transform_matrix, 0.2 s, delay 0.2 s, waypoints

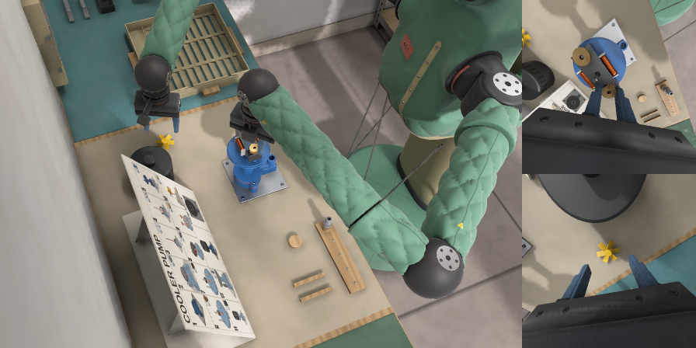R 871 -55 75, 0 0 -100, 92 -38 0, 68. L 687 160 192, 0 1 -100, -71 70 0, 23. Base. Camera 987 877 1306, -22 -49 -85, -94 34 5
right matrix: 0.384 0.923 0.002 0.871 0.923 -0.384 -0.005 -0.055 -0.003 0.004 -1.000 0.075; gripper: 0.068
left matrix: -0.702 -0.712 0.001 0.687 -0.712 0.702 0.006 0.160 -0.006 0.003 -1.000 0.192; gripper: 0.023
base: 0.000 0.000 0.000

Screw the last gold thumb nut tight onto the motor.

right matrix: 0.388 0.921 -0.001 0.871 0.921 -0.388 -0.008 -0.056 -0.007 0.002 -1.000 0.074
left matrix: -0.920 -0.392 0.000 0.687 -0.392 0.920 0.005 0.160 -0.002 0.005 -1.000 0.192; gripper: 0.011
